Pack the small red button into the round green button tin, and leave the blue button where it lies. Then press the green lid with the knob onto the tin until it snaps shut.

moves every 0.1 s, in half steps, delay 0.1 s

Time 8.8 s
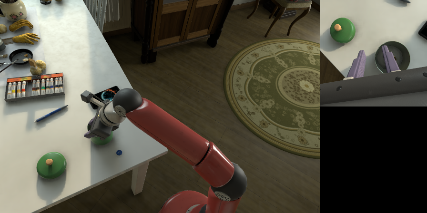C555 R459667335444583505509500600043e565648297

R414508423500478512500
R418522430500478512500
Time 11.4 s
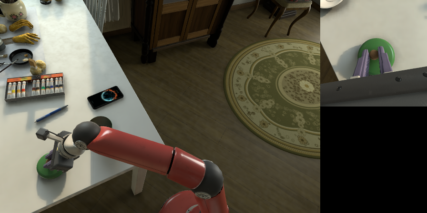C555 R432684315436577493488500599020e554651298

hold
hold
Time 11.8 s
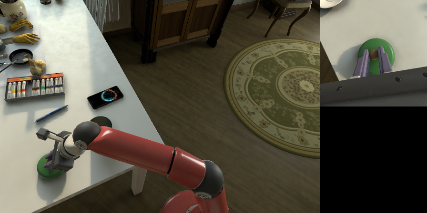C555 R432683315436577492488500599020e554651298

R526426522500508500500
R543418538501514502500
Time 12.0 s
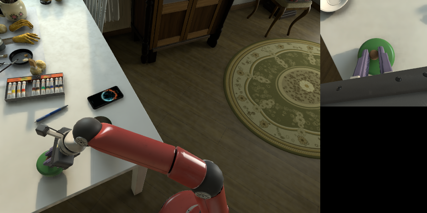C555 R435673318436577495492500600021e554651298

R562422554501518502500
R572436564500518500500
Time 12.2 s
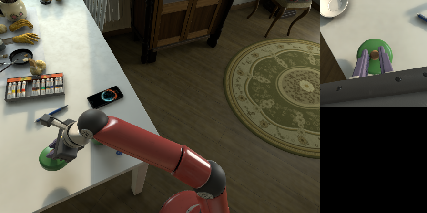C555 R442666324435576499498500600021e557650298

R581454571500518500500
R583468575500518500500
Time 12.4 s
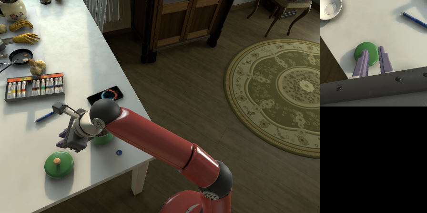C555 R450662332435576503505500600021e562648297

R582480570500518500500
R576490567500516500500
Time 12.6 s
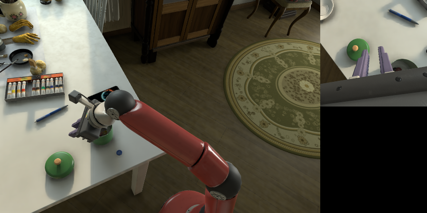C555 R459660339436576507511500599021e567647296

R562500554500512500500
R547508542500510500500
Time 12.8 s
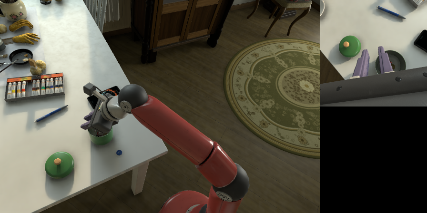C555 R464660344436576509515500599009e571646295

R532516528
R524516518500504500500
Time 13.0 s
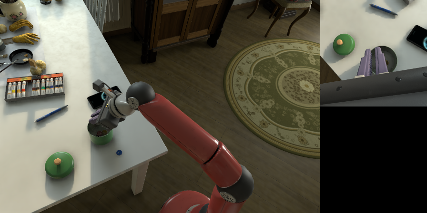C555 R467662347436576511517500599009e573646295

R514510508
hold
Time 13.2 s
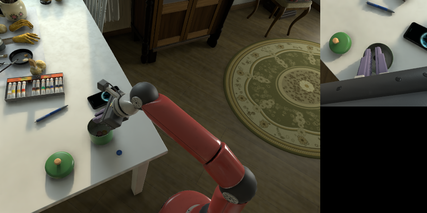C555 R468663348436576511518501598009e574645294

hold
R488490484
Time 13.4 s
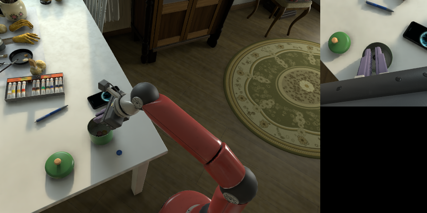C555 R468663348436576511518500598009e574645294

R472484463502496499508
R452494438502488499500
